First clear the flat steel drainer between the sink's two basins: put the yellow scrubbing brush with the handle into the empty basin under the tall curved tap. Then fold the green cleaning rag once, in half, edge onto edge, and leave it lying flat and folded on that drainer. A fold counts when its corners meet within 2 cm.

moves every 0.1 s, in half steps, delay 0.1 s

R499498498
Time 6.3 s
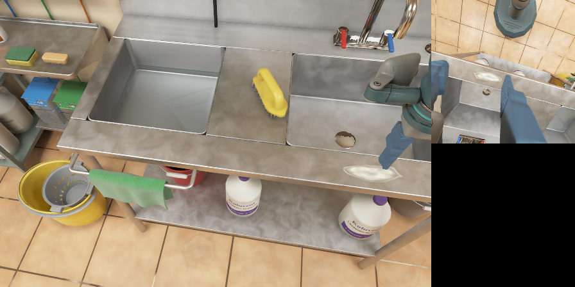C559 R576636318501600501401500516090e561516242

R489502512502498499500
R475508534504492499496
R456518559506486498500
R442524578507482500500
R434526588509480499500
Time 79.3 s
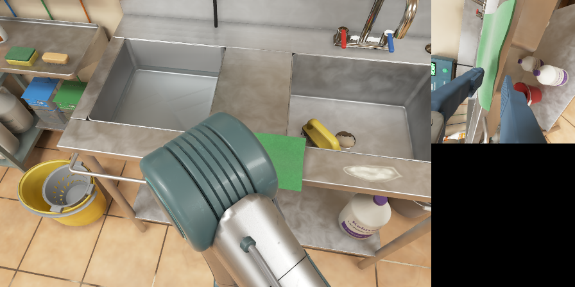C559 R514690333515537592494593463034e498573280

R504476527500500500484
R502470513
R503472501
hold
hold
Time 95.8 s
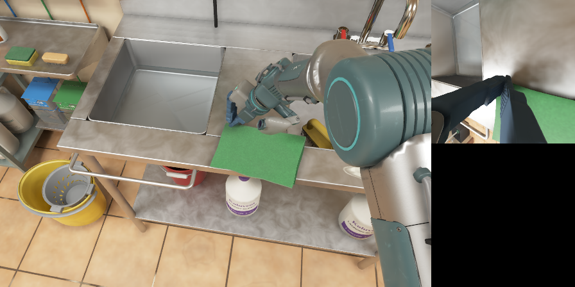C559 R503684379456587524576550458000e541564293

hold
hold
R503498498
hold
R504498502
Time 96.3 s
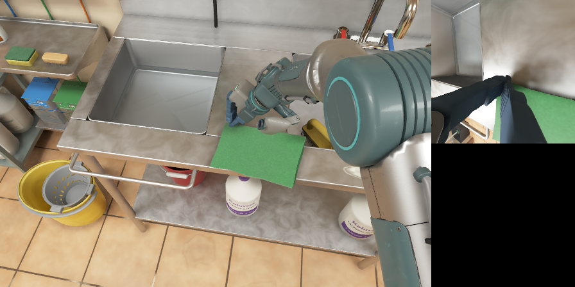C559 R504684379456587524576550458000e541564293

R507498510
R508498516
R508498519
R508498516
R508498516
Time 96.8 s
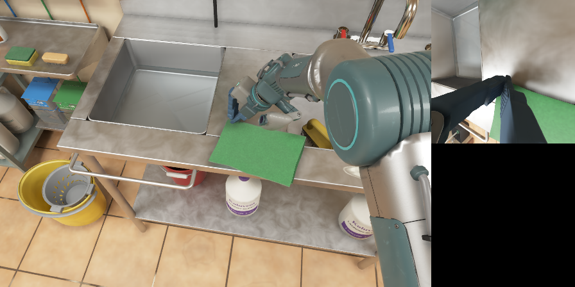C559 R505684383456587524576550458000e542567294

R507498510
R503498505
hold
hold
hold
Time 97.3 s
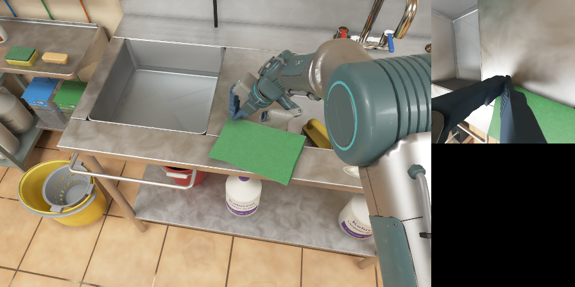C559 R506684384456587524576550458000e542568295

R489498502
R475498510
R463498513
R461498514
R462498516
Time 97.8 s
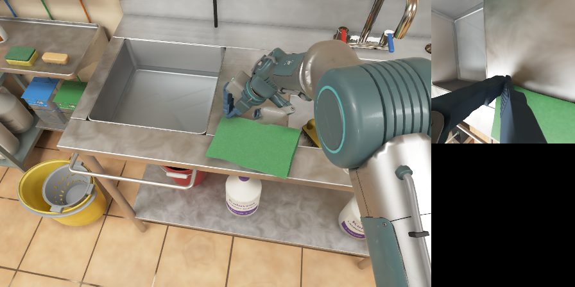C559 R499684387456587524576550458000e539571296

R465498519
R473498524
R482498527
R496498529
R503496529
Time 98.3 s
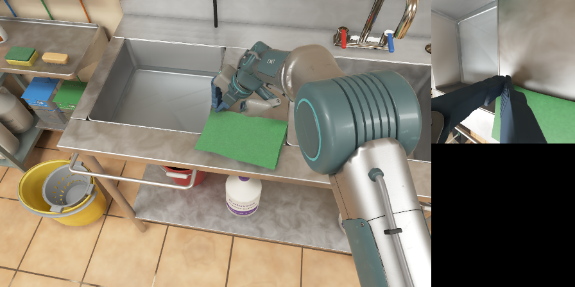C559 R494684394457587524576550458000e536578298

R507498532
R506498530
R506498520
hold
hold
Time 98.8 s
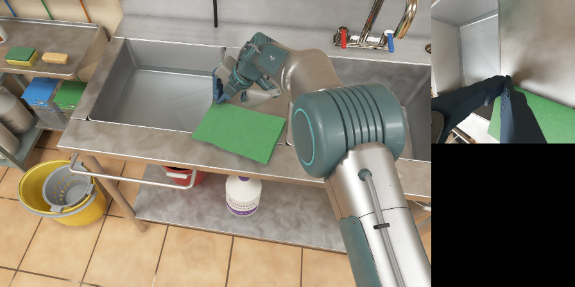C559 R495684400456587524576550458000e537584300

hold
R503472498
R511450495
R537442480
R567460459
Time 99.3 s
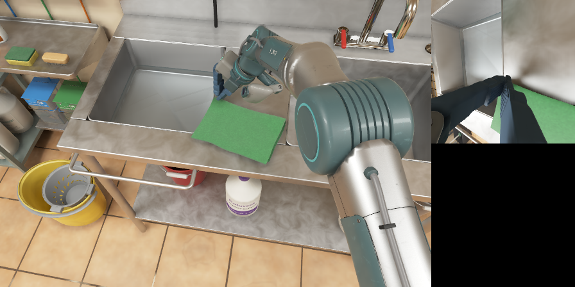C559 R497677398456587525576550458000e538577298

R589476449
R595490447
R596498446
R595500445
R594498446
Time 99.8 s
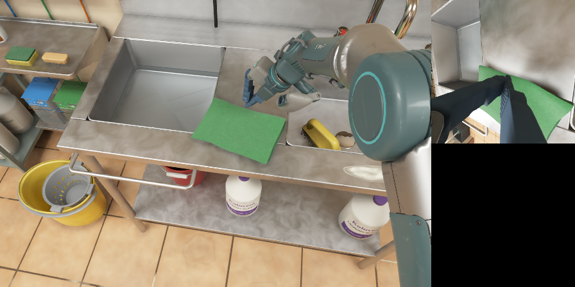C559 R522675384456586525575551458000e550562293

R586498449
R568498461
R547500473
R524498486
hold
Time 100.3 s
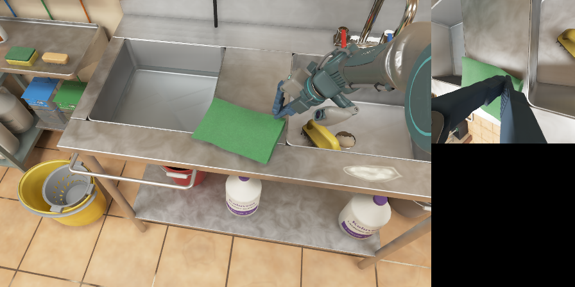C559 R535675377456586525576550458000e559557290

hold
hold
R502506499
R504514499
R506520501
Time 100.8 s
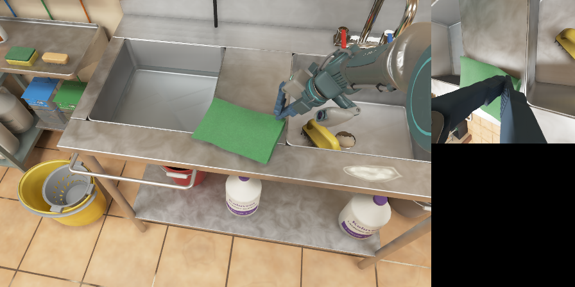C559 R535677378456587524576550458000e559558290

R505518504
R505514507
R506510508
R507508510
R508508512
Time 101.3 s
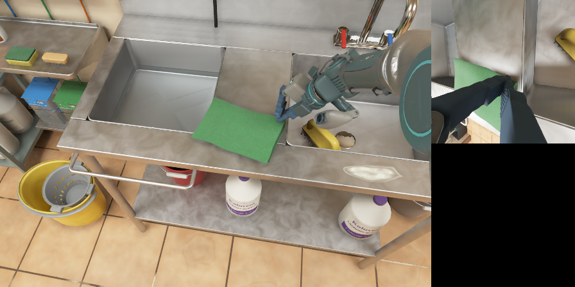C559 R537681380456587524576550458000e559562293

R507512510
R504512509
R501508504
R501502502
hold
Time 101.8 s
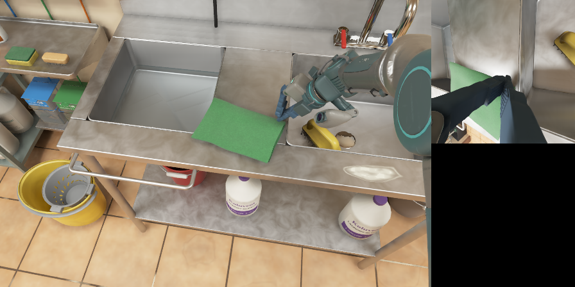C559 R537683382456587524576550458000e560565294

hold
hold
R501500497
R501502497
R501502497
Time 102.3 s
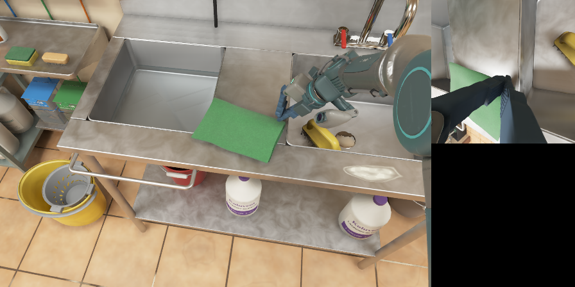C559 R537684382456587524576550458000e560566294

R501500497
R501500504500498500500
R501498516500494500500
R504498527500492500500
R504498531500490500500
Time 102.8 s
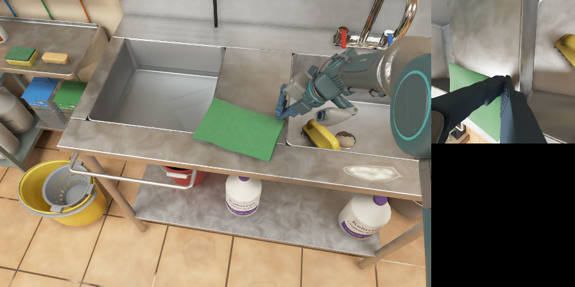C559 R538684385456587523577550460000e560569296

R504500531500490500500
R504498531503490501500
R504498531503492501500
R504498531501492502500
R503498532500492500500
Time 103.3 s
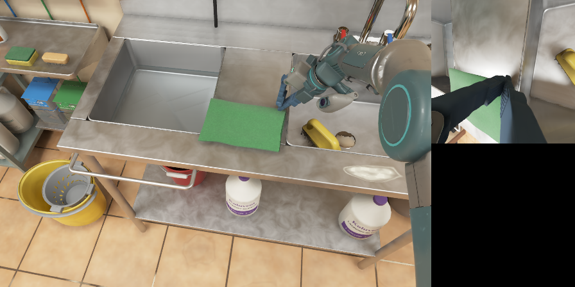C559 R539684393454587519580550467000e562579300

R501500530500490500500
R502498528502490499500
R504500527503492501500
R503498522503494501500
hold
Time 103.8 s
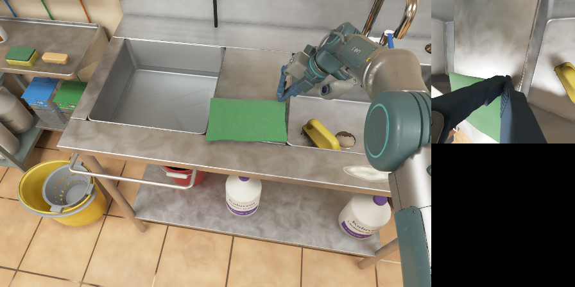C559 R540684401452587515582550473000e562592303

hold
hold
hold
R494472495501504504500
R483448492503510508500
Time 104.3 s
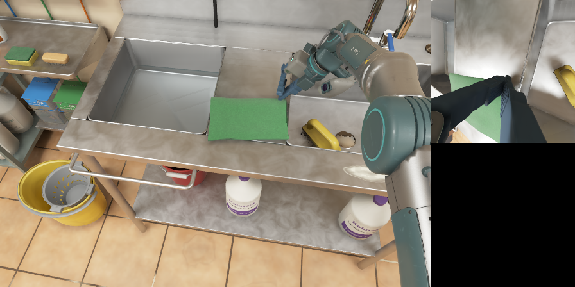C559 R539682401451586516581552472000e562592303

R448448492503514508500
R411474490502516503500
R385494494501516502500
R381498496501518502500
R385496494501518502500
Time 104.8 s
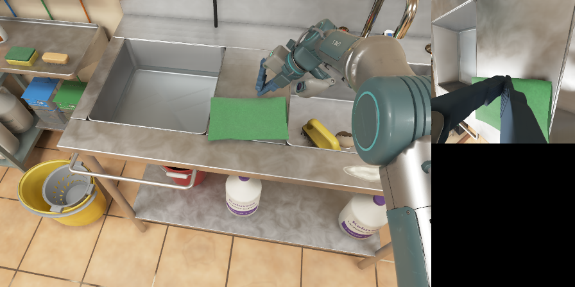C559 R518677400451584524575554463000e551579300

R389498493501516502500
R400498496502514503500
R417502496502512503500
R448510499501508502500
R472518502
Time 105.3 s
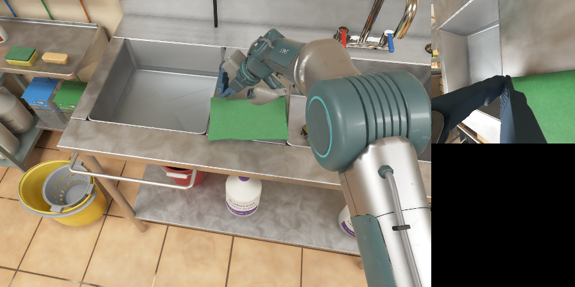C559 R495678400453583530570556455000e538577298

R492526506
R498524504
R500514500
hold
hold
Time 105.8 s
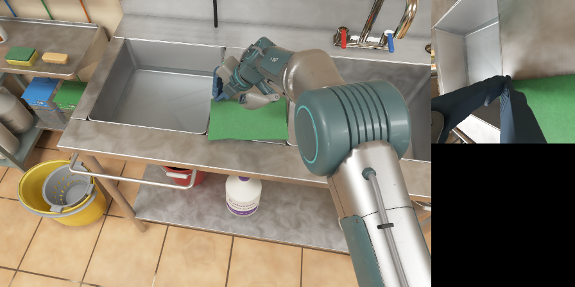C559 R494683401453583531570556455000e537582300

hold
hold
R502500499
R502502499
R502500496
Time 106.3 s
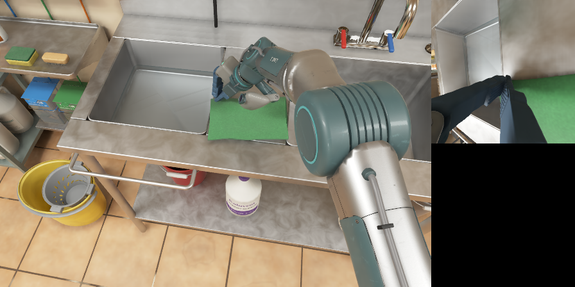C559 R494684402453583531570556455000e537583300

R503498498
R505498507500504500500
R508498516500508500500
R512498521500510500500
R513498523500510500500
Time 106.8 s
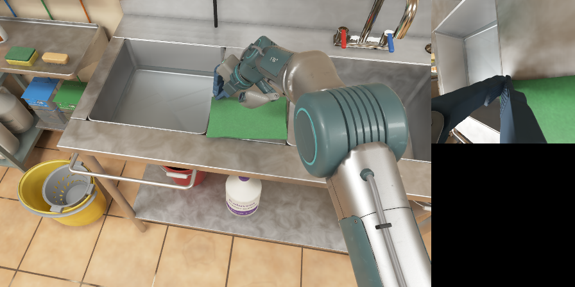C559 R495683405455583533567556451000e537585300

R513498523500510500500
R512498521501510502500
R508498512
hold
R502498499502502499500
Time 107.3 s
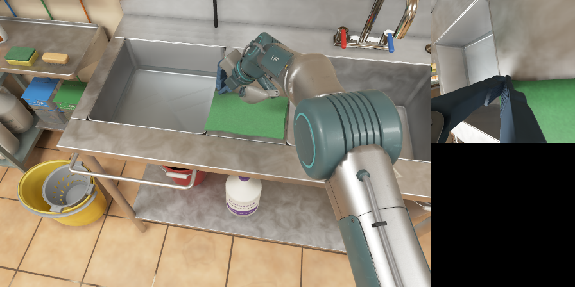C559 R497683409456583535564556448000e538588301

hold
hold
hold
R502472496
R506444491500498500510
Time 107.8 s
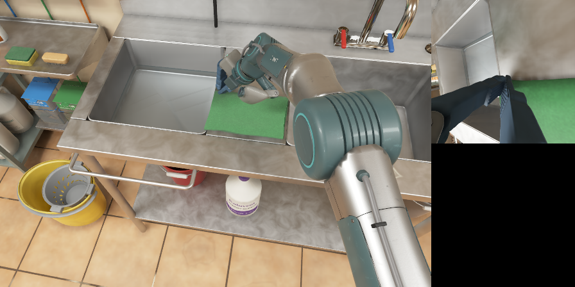C559 R497683409457583535564556448000e538587301

R517422472500498500507
R533422449500498500512
R547436427500498500500
R555454414500498500509
R558468407497496499500
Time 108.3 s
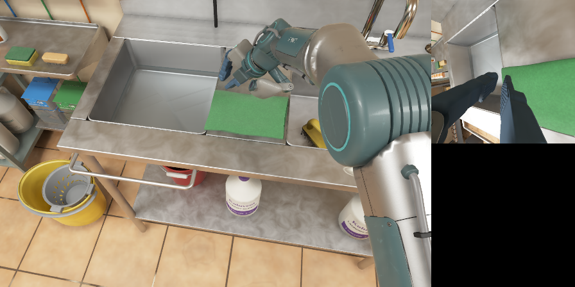C559 R505667396456582536565557449020e542563293

R561470408497496499508
R559470406
R561470405500498500507
R558468404500496500500
R559468406497496499508
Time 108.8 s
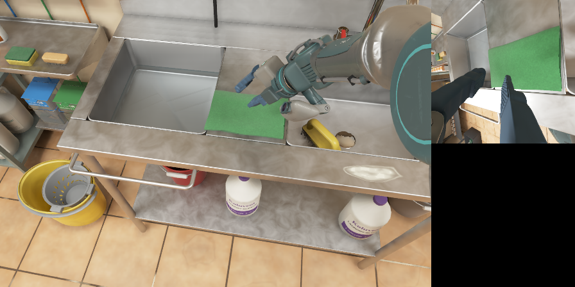C559 R519660373455582535566557451035e550543280

R559468406497496499500
R561470408497496499507
R559470406
R558470407497496499507
R557472410
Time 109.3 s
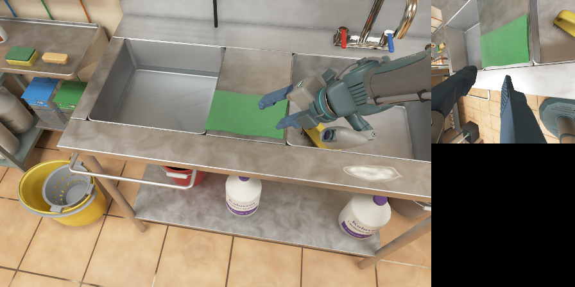C559 R534653351454583533567556452057e558529265

R555474417499498498503
R541478433500498500500
R528484452
R515492475497498499500
hold
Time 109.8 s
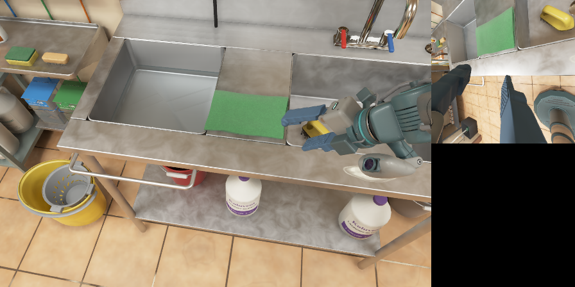C559 R543648336454583533568556453060e562523255

hold
hold
hold
hold
hold
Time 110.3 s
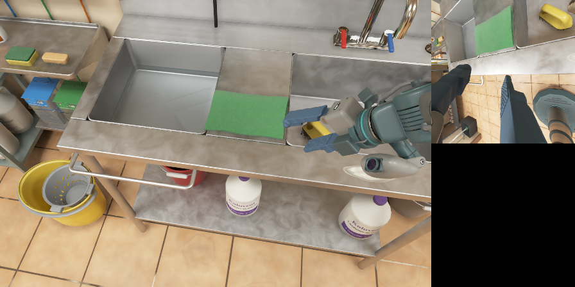C559 R543648336454583532568556452060e562523255

hold
hold
hold
hold
hold
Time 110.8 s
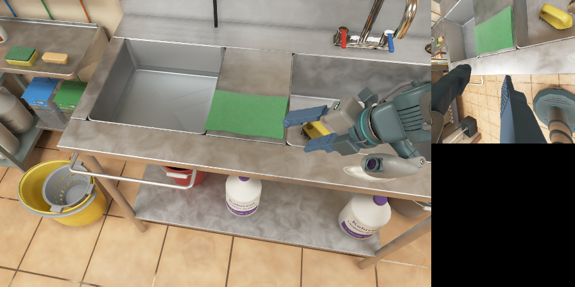C559 R543648336454583532568556452060e562523255

hold
hold
hold
hold
hold
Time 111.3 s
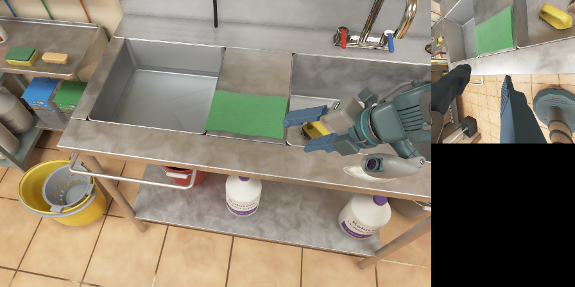C559 R543648336454583532568556452060e562523255

done
